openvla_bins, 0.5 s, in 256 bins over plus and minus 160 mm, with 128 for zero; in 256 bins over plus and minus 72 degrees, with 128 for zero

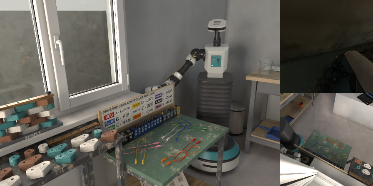R 100 202 1909, 4 95 30, -8 30 -95, 11, tips 18 28 106, 18 65 108, 6 43 74, -10 40 66, -21 39 59. Base. Camera 783, -4 -95 -30

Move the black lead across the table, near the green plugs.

129 126 129 128 128 128 29 128 128 128 128 128 128 128 128 128 128 128 128 128 128 128 152 117 128
